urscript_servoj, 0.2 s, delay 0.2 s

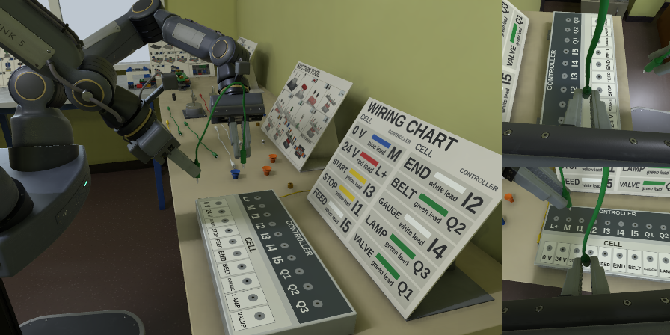R joints -33 12 -30 129 -4 4 -18, 459 -163 980, 60 22 -77, 35 -94 0, 11. L joints 5 58 45 75 -27 48 -49, 559 -88 979, 6 -64 -77, -100 -10 0, 11. Torso joints 505. Base. Camera 507 -786 1267, 9 90 -42, 99 -10 0
servoj([-0.5690, 0.2096, -0.5244, 2.2542, -0.0777, 0.0633, -0.3073]) # right
rq_move(230) # right
servoj([0.0936, 1.0148, 0.7901, 1.3163, -0.4730, 0.8354, -0.8556]) # left
rq_move(230) # left
set_torso([0.505])
set_base([0.000, 0.000, 0.0000])

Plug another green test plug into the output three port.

servoj([-0.5732, 0.2100, -0.5277, 2.2546, -0.0783, 0.0630, -0.3060]) # right
rq_move(254) # right
servoj([0.0945, 1.0142, 0.7904, 1.3172, -0.4729, 0.8349, -0.8561]) # left
rq_move(254) # left
set_base([0.021, -0.116, 0.0633])
